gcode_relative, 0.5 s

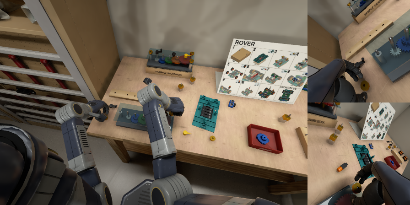R 475 8 81, -1 0 -100, 56 -83 0, 34, tips 16 22 124, 24 71 126, 6 71 125, -10 41 66, -21 39 60. L 412 346 33, 0 0 -100, -100 1 0, 34, tips 15 -23 125, 24 -71 125, 6 -72 126, -10 -40 66, -21 -39 60. Base. Head 12 55. Camera 104 17 685, 56 12 -82, 21 -98 0

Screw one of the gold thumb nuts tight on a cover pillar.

T1 G91 G1 X0.1 Y-0.4 Z-0.4 A0.0 B0.0 C55.6 S34.5
T1 M100 (thumb) -0.6 0.8 1.2
T2 G91 G1 X-0.1 Y-0.3 Z0.2 A0.0 B0.0 C0.0 S33.9
